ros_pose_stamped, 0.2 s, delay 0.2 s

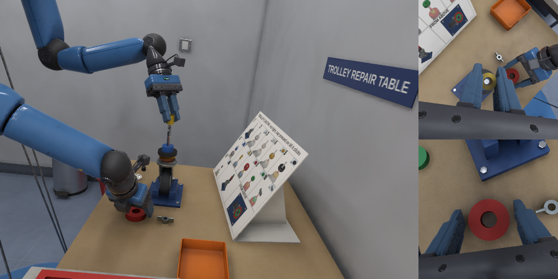R 428 -113 24, 24 52 -82, 91 -42 0, 71. L 514 -35 275, 25 -52 -82, -91 -42 0, 20. Base. Camera 420 -837 499, 24 91 -33, 97 -22 12
right_pose: {position: {x: 0.4279, y: -0.1135, z: 0.0240}, orientation: {x: -0.804, y: -0.513, z: -0.253, w: 0.164}}
right_gripper: {position: 0.0705}
left_pose: {position: {x: 0.5141, y: -0.0346, z: 0.2749}, orientation: {x: 0.804, y: -0.512, z: 0.255, w: 0.160}}
left_gripper: {position: 0.0200}
base: {forward: 0.0000, left: 0.0000, turn_left: 0.000}

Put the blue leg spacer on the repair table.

right_pose: {position: {x: 0.4290, y: -0.1146, z: 0.0526}, orientation: {x: -0.803, y: -0.513, z: -0.253, w: 0.164}}
left_pose: {position: {x: 0.5142, y: -0.0345, z: 0.2752}, orientation: {x: 0.804, y: -0.512, z: 0.255, w: 0.160}}
left_gripper: {position: 0.0000}
